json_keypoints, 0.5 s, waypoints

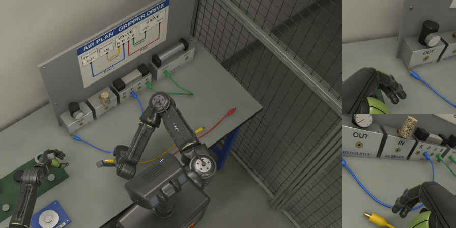R 388 -90 68, 20 10 -97, 68 -73 6, 30, tips 15 24 124, 24 69 125, 6 70 125, -10 40 66, -21 39 60. L 516 89 124, -27 -60 -76, -96 20 19, 30, tips 15 -24 124, 24 -69 125, 6 -69 125, -10 -40 66, -21 -39 60. Base. Camera -228 342 1856, 30 -38 -88, -70 -71 6
{"right": {"points": [364.2, -102.5, 184.5, 371.2, -71.6, 66.0, 405.4, -108.2, 69.2], "thumb": [14.8, 24.2, 124.1], "index": [24.0, 69.0, 125.3], "middle": [6.2, 69.7, 125.0], "ring": [-9.9, 40.0, 65.8], "little": [-21.1, 38.8, 59.7]}, "left": {"points": [548.5, 160.4, 214.6, 492.3, 93.6, 128.5, 540.1, 83.9, 119.2], "thumb": [14.7, -24.4, 124.0], "index": [24.2, -69.0, 125.4], "middle": [6.3, -69.2, 125.3], "ring": [-9.9, -40.3, 66.1], "little": [-21.4, -39.3, 59.6]}, "base": [0.0, 0.0, 0.000]}

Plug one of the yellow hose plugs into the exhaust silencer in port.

{"right": {"points": [387.3, -101.6, 138.7, 393.8, -71.0, 20.2, 428.3, -107.2, 23.3], "thumb": [14.9, 24.2, 124.1], "index": [24.0, 69.7, 125.3], "middle": [6.2, 69.8, 125.0], "ring": [-10.0, 40.2, 65.0], "little": [-20.8, 38.7, 59.8]}, "left": {"points": [548.5, 160.3, 214.7, 492.3, 93.7, 128.5, 540.1, 83.9, 119.2], "thumb": [14.5, -23.8, 124.1], "middle": [6.8, -69.8, 125.0], "ring": [-9.9, -40.3, 66.2], "little": [-20.7, -39.1, 59.1]}, "base": [0.1, 0.0, 0.000]}
